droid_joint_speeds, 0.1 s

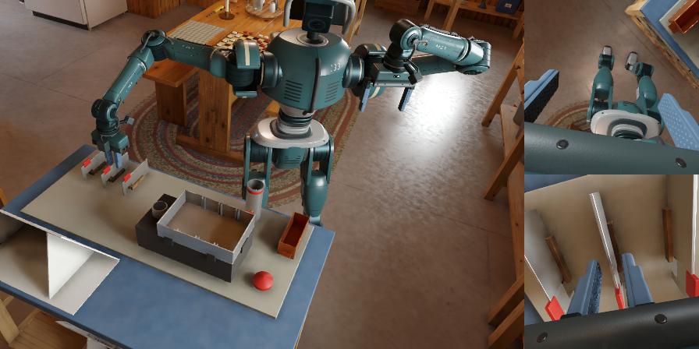R joints 87 124 -109 96 -91 69 2, 124 -648 75, -1 0 -100, 51 86 0, 24. L joints 127 43 -84 114 128 -105 78, 317 149 419, 0 0 -100, 0 -100 0, 110. Torso joints 476. Base. Camera 1257 -388 1000, -74 17 -65, 14 99 9

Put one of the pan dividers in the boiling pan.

[0.01, -0.06, -0.09, -0.07, 0.01, -0.08, -0.01, 0.78, 0.00, -0.01, 0.00, 0.00, 0.00, 0.00, 0.00, 0.00, 0.000, 0.000, 0.000, 0.00]
